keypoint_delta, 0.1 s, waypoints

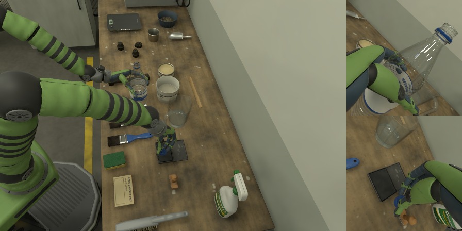R 22 869 421, -5 94 -35, 74 27 62, 28, tips 15 20 147, 23 62 143, 6 63 143. L -93 827 721, 80 34 -50, -53 1 -85, 83, tips 15 6 147, 23 -91 143, 6 -93 144. Camera 1002, 7 82 57, 100 -8 0

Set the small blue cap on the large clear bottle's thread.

R493436574535487475492489470t500507501i499496499m500498499 L499501500510497513493499488t503474503i499524498m499516498
